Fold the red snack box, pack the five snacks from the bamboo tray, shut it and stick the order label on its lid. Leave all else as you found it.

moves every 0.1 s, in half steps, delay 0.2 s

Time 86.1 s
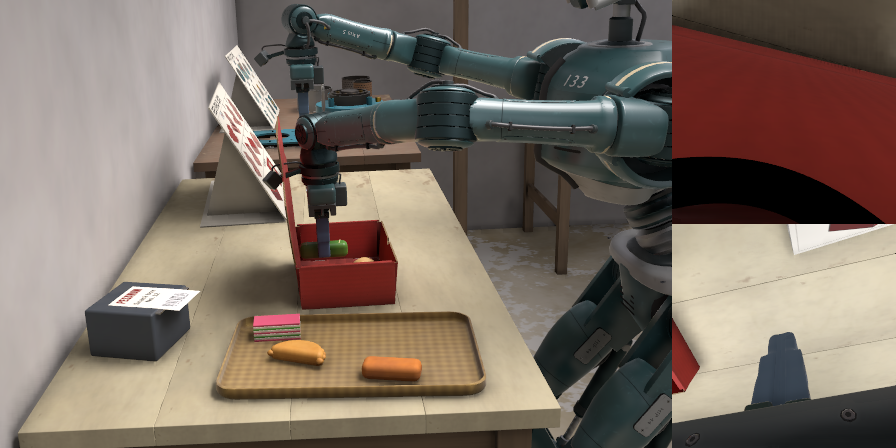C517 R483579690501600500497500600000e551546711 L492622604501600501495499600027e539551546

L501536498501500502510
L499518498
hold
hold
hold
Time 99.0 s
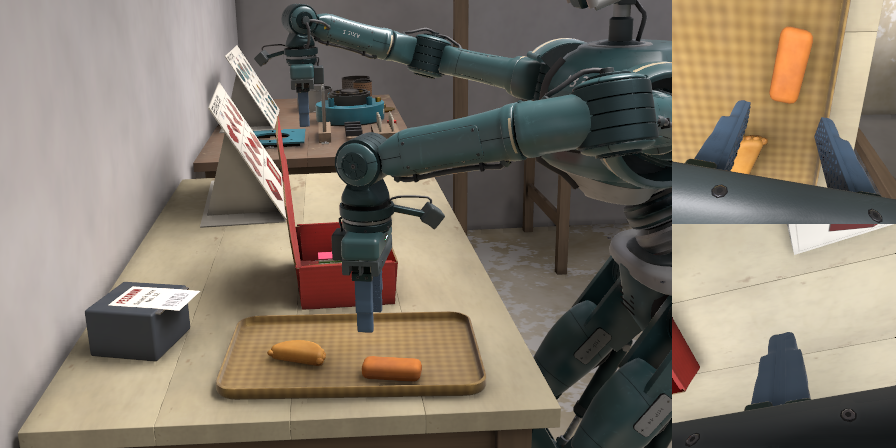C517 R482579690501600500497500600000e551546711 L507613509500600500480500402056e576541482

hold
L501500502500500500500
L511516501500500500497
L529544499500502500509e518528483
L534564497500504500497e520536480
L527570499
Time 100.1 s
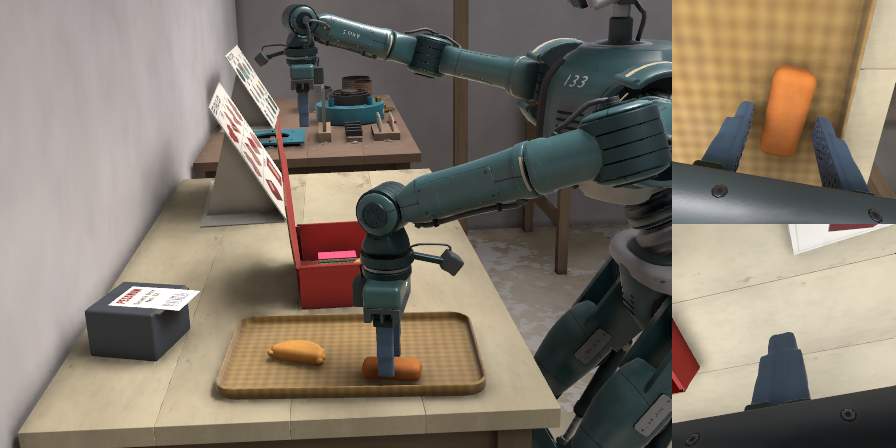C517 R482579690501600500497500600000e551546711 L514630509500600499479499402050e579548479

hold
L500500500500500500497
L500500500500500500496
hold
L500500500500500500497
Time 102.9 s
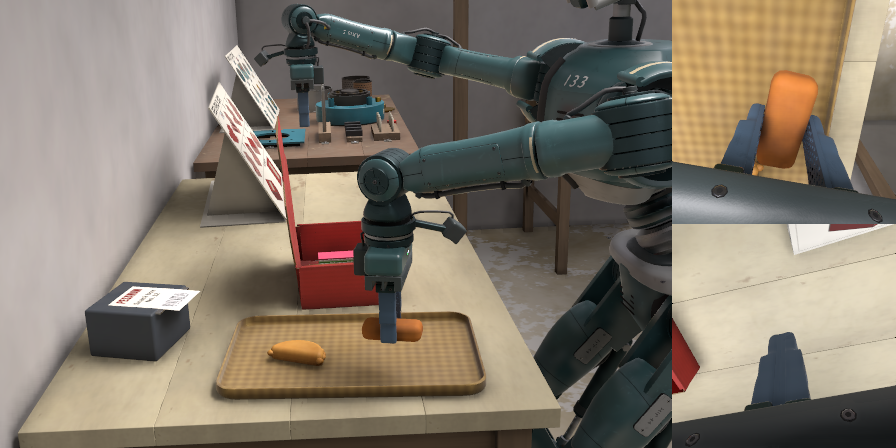C517 R482579690501600500497500600000e551546711 L514618509499600499479499402033e582545478

L498474633500560500500e443472542
L497476629502560499500e439476549
L493472624502558499500
L493468624500558500500
L492470626500560500500
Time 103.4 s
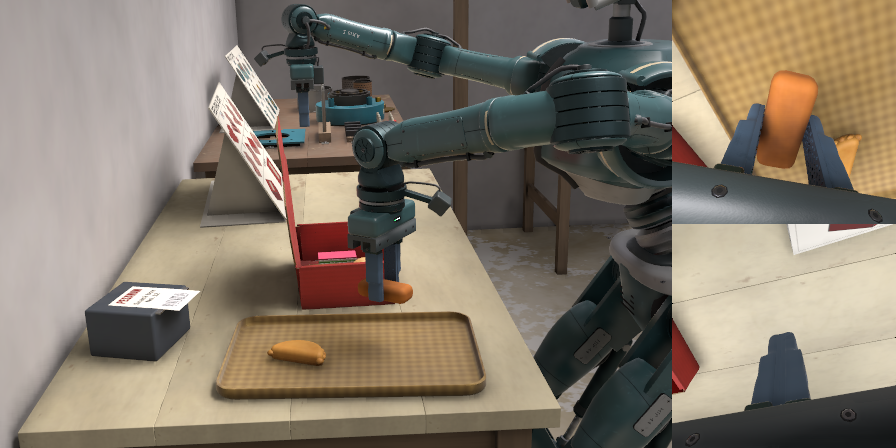C517 R482579690501600500497500600000e551546711 L513612537499600500439499421033e571540486

L491474631502558499500
L489480631502558499500e439488591
L488490627500558500500e444494595
L486498626501560502500e450500600
L489502615502554501500
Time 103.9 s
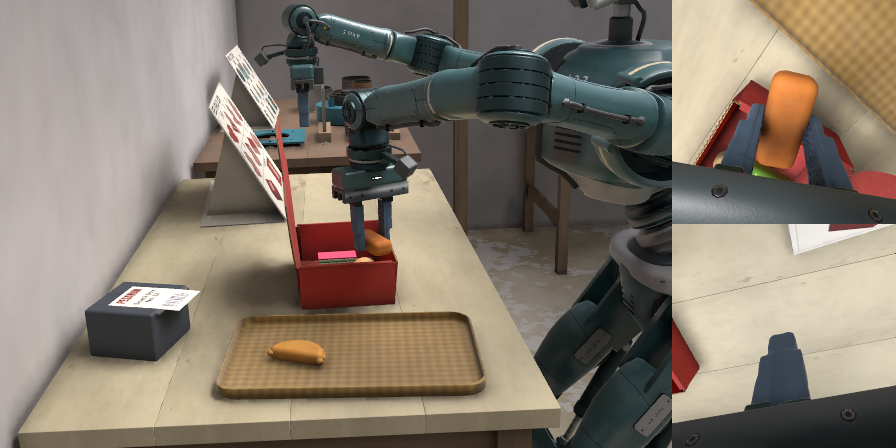C517 R482579690501600500497500600000e551546711 L511606568500600500409500458033e553536506

L492502572502534499500
L498500523
L498498501
L499500498501500502500
hold
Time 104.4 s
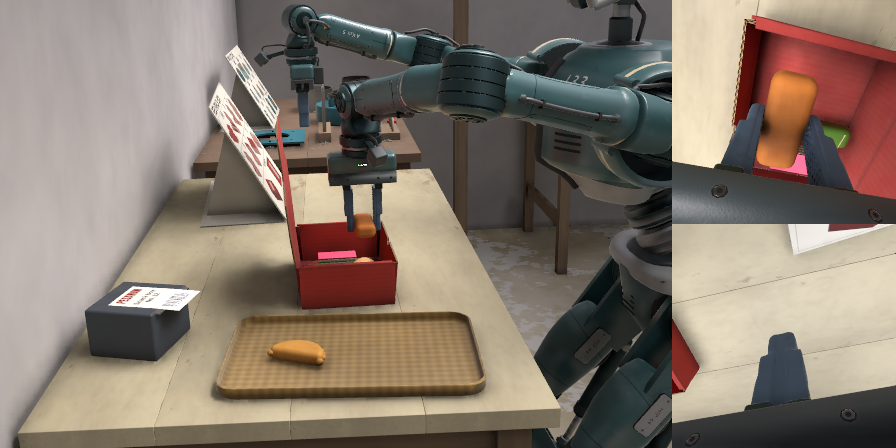C517 R482579690501600500497500600000e551546711 L509606591500600500400500495033e545537525

hold
L500530500
L500560500
L498580501
L496576501
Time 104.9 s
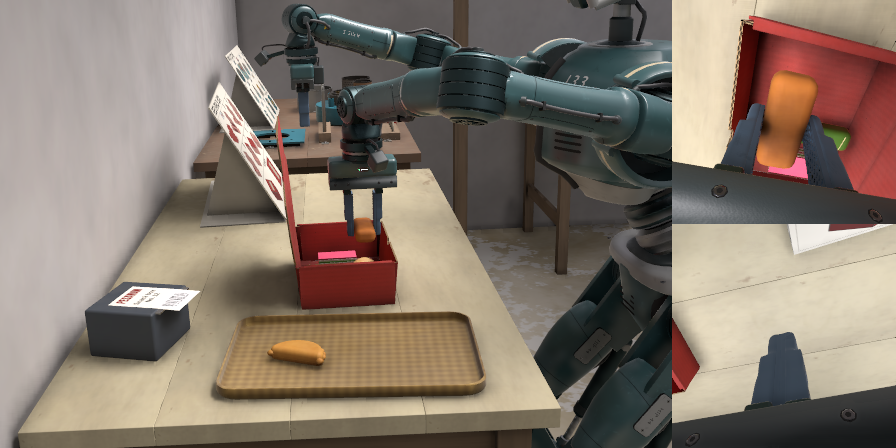C517 R483579690501600500497500600000e551546711 L509608591499600500400499495033e544538525

L498570499
L499560498
L502548499
L502538499500500500514
L500520500500500500510
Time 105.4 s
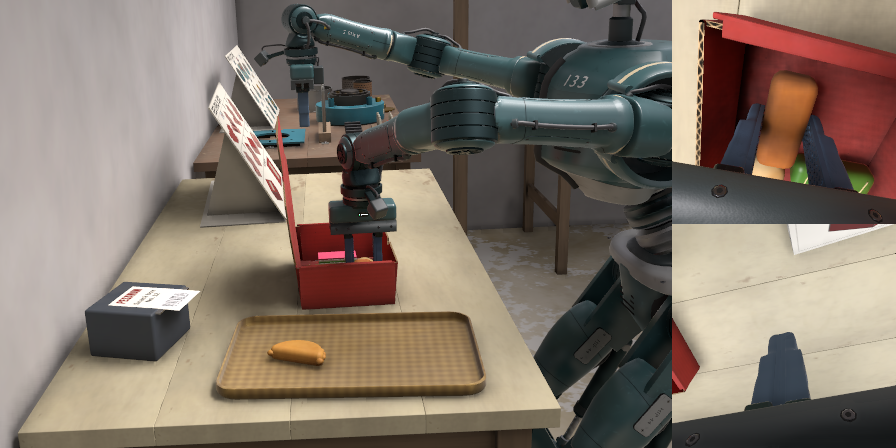C517 R482579690501600500497500600000e551546711 L508628591499600500400499495033e542548526

hold
hold
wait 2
L499458498
L501418496e510450489
L500398494500498500500
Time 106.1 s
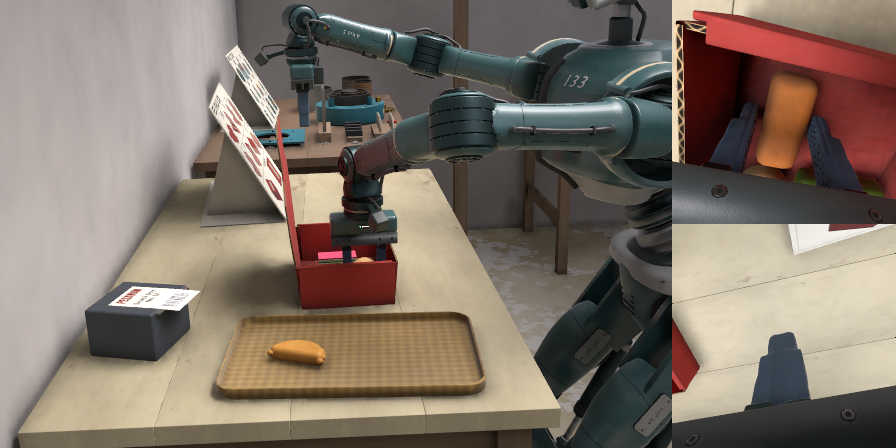C517 R482579690501600500497500600000e551546711 L509632591499600500400499495043e541551527

L499404488500494500515
L497410464500484500500
L495420435500472500500
L493434411499462498500
L488448400499458498500
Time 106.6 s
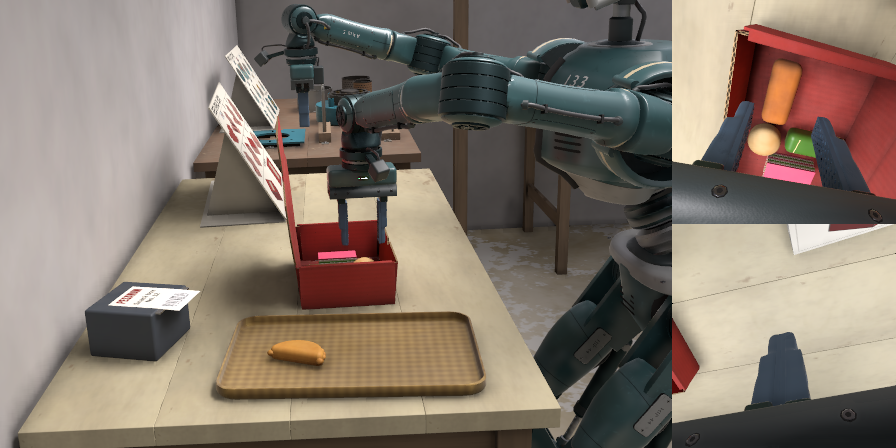C517 R482579690501600500497500600000e551546711 L508609587499600501401499489055e545538522

L481464395500456500500
L476476395500456500500e539490444
L469484390499454498500
L460492388498454499500
L448508396498456501500
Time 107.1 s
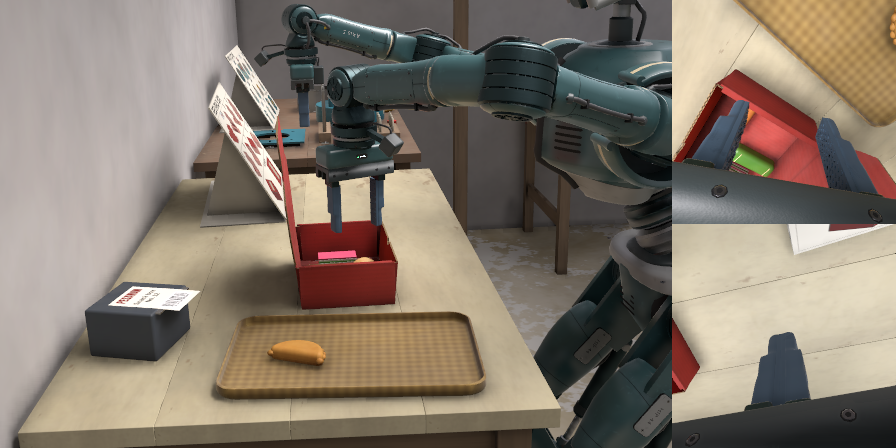C517 R483579690501600500497500600000e551547711 L504596561499600501412499453058e556533505

L439524409500458500500
L429542428500456500500
L425558441498454501500
L424570454498456501500
L432574462499460502500
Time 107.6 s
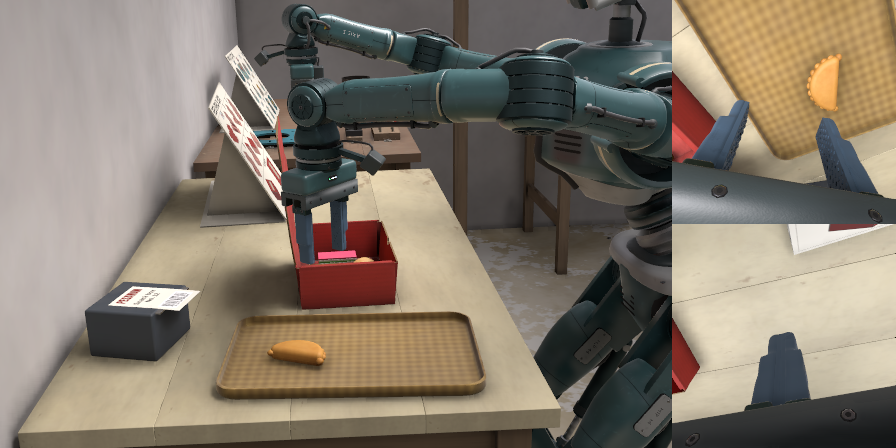C517 R483579690501600500497500600000e551547711 L490599535500600501438500422058e558538500

L459550478499474502500
L484520494
hold
hold
hold
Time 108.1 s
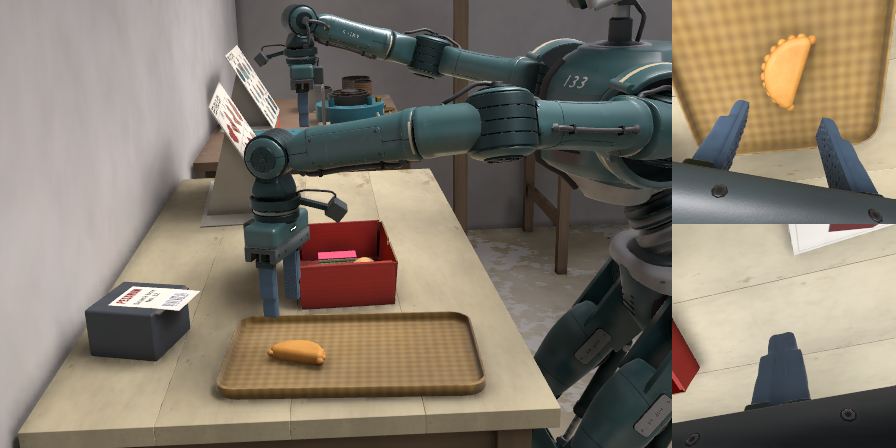C517 R482579690501600500497500600000e551547711 L477613526500600500462500407058e550547507

hold
L518528497500504500500
L533556493500506500500e517512469
L531572494e510518477
L516566500500502500500
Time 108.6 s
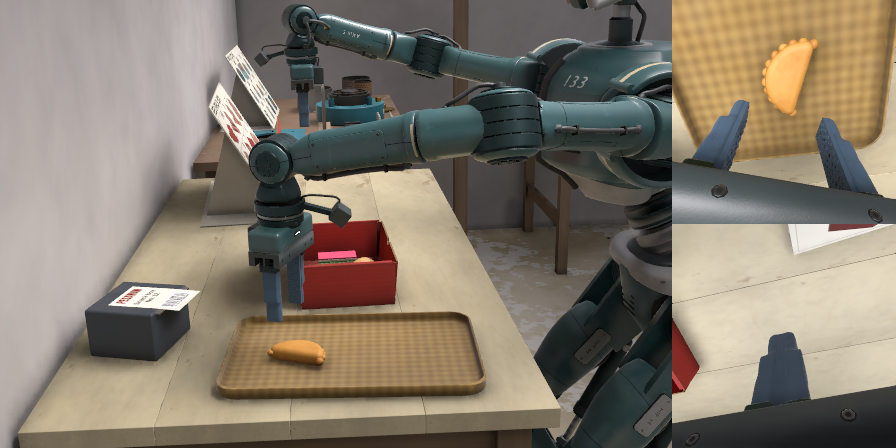C517 R483579690501600500497500600000e551547711 L480617526499600499460499408058e551547506

L507558502
L500546500
L498526501
L500508500
hold
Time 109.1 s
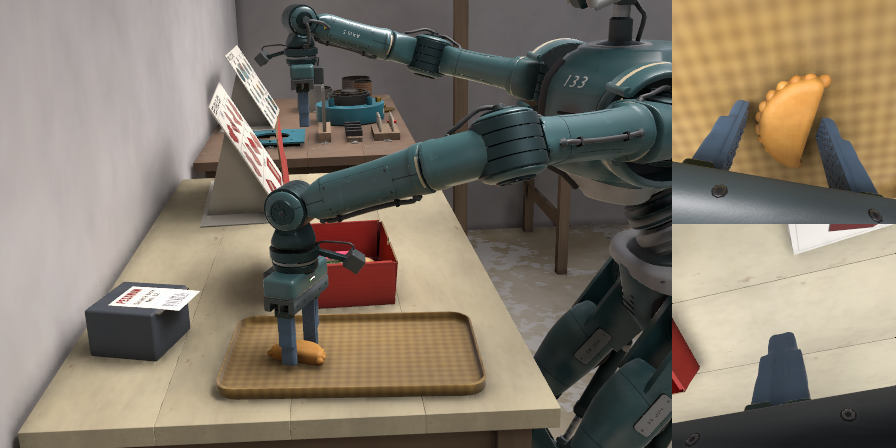C517 R482579690501600500497500600000e551547711 L483632525499600499459499409058e552553503

L500500500500500500497
L500500500500502500496
hold
L500500500500500500497
hold
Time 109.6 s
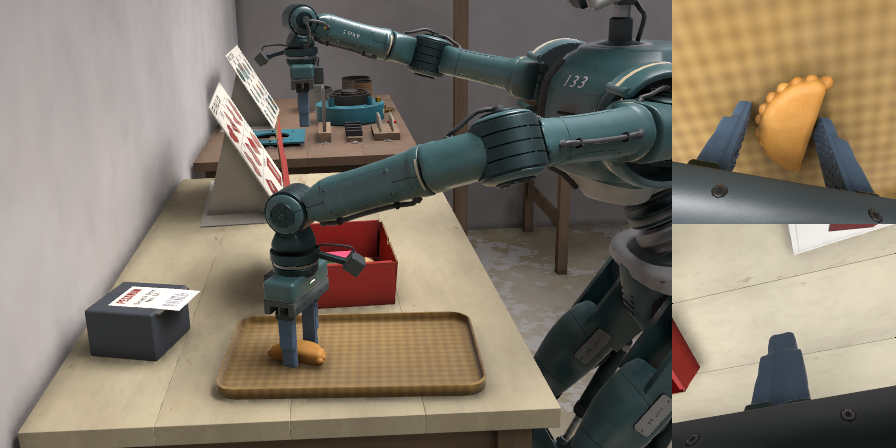C517 R482579690501600500497500600000e551547711 L483632526499600499459499409054e552553504

L500500500500500500497
hold
L500500500500500500497
hold
L500500500500500500497
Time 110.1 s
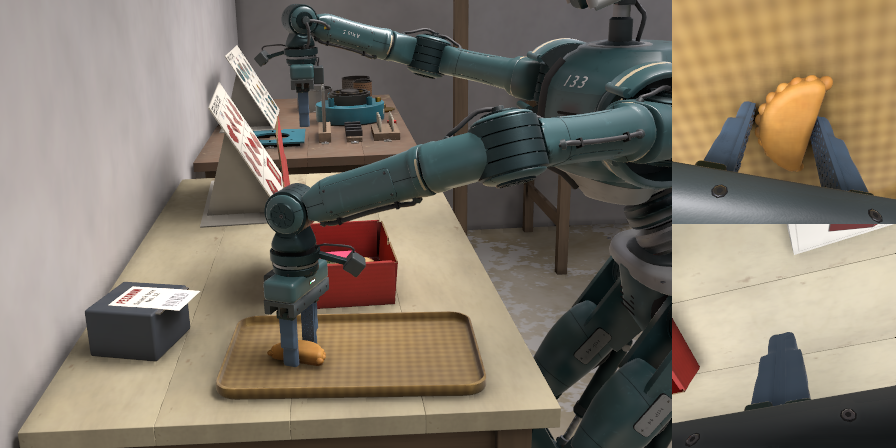C517 R482579690501600500497500600000e551547711 L483632525499600499458499409048e552553504

hold
L500500500500500500497
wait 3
L500498500
L500490500
L500468500
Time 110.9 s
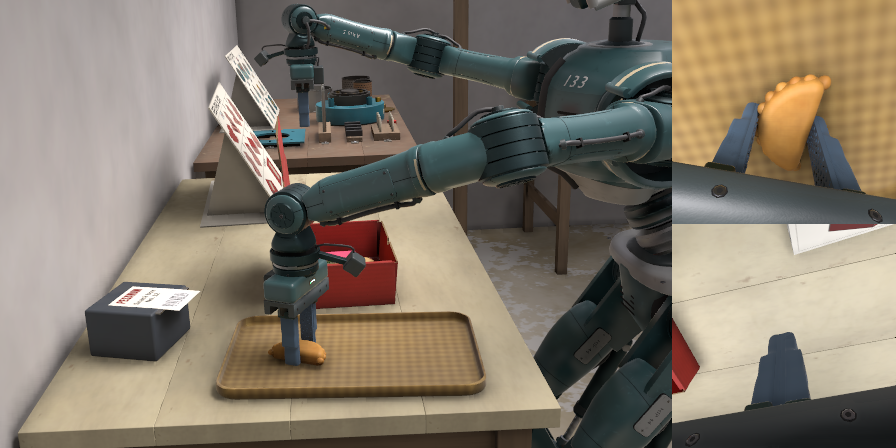C517 R482579690501600500497500600000e551547711 L483632525499600499459499409041e552553504

L499448498
L499438498
L500440500
L500462500
hold
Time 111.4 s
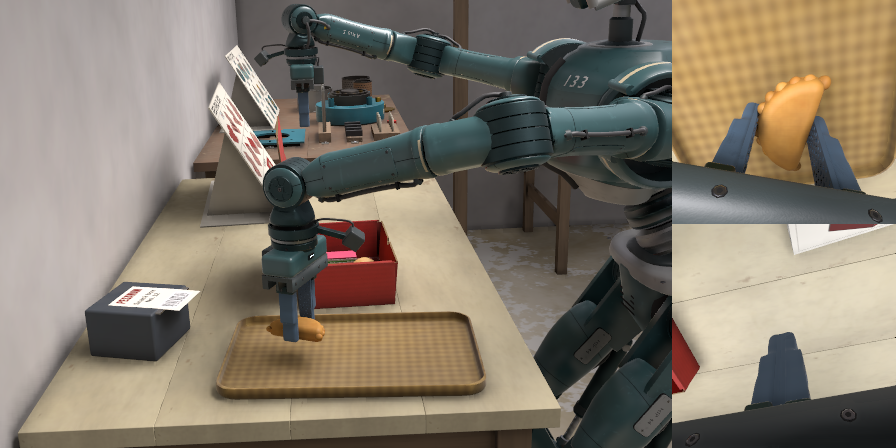C517 R483579690501600500497500600000e551547711 L483621525499600499458499409041e553549502

L502500499
hold
L506498500500504500500
L534484503500532500500
L567468509500562500500
L577458517500578500500e547470452
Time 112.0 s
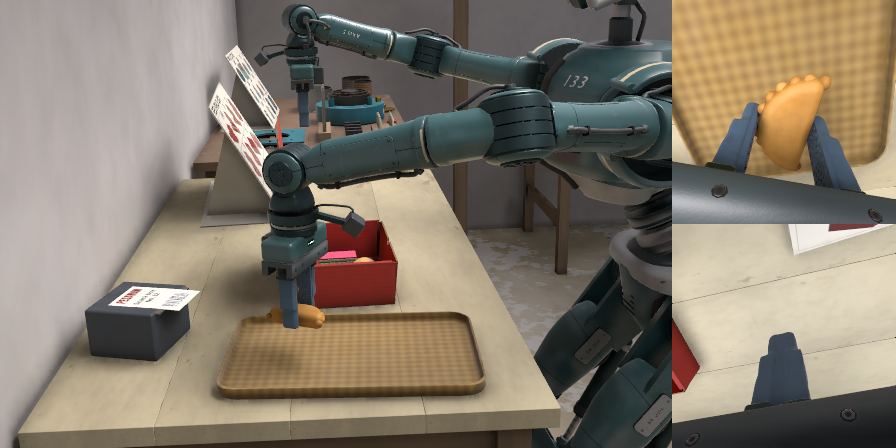C517 R482579690501600500497500600000e551547711 L483618525499600499458499409041e554547502

L571456527502582499500e540472465
L557452543501582498500
L546448558499580498500
L537450571500580500500
L533458578500580500500
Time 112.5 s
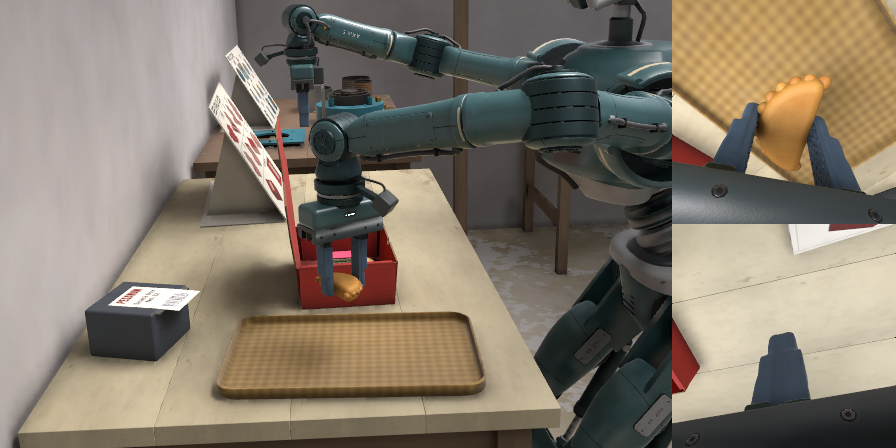C517 R483579690501600500497500600000e551547711 L500608532499600500411499454041e564540492

L524474583499580498500
L517488587499582498500e467490540
L509502591501580498500e463494547
L503510590502580499500e458500554
L492516587500580500500
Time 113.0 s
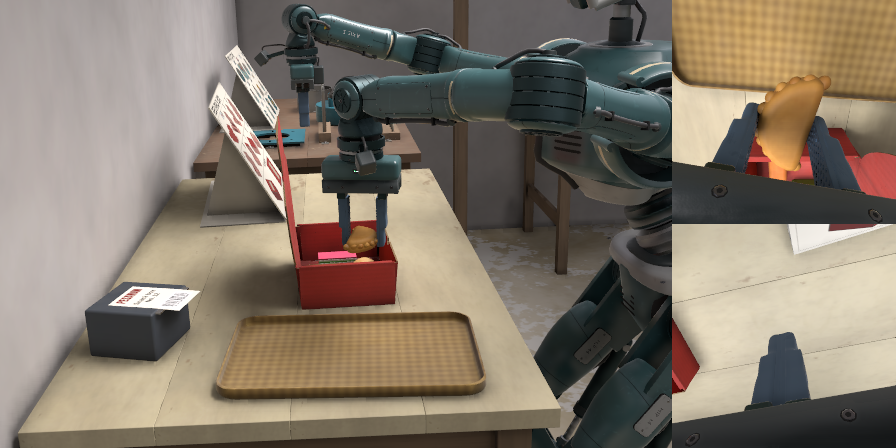C517 R483579690501600500497500600000e551546711 L508599553500600500403500526041e560536498

L479518586500580500500
L461518581500580500500
L446518576502580499500
L438516572502580499500
L439514566501576502500
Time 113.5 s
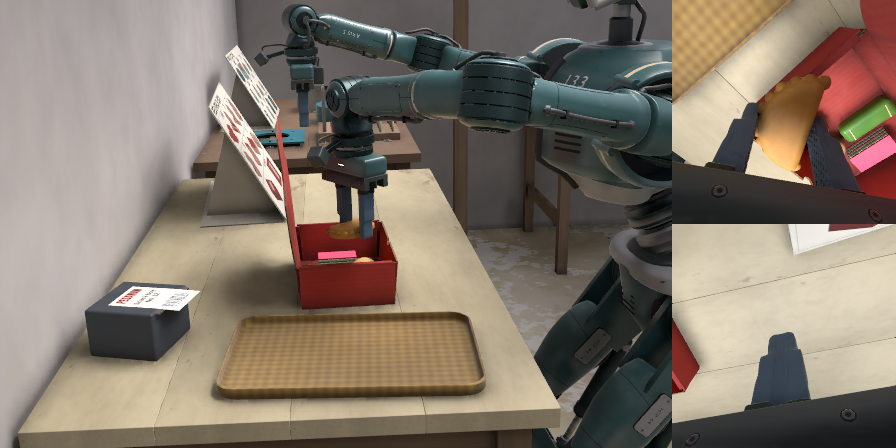C517 R483579690501600500497500600000e551546711 L505603576500600500446500584041e548539514

L461508539501546502500
L485502512501518502500
hold
hold
L500500500
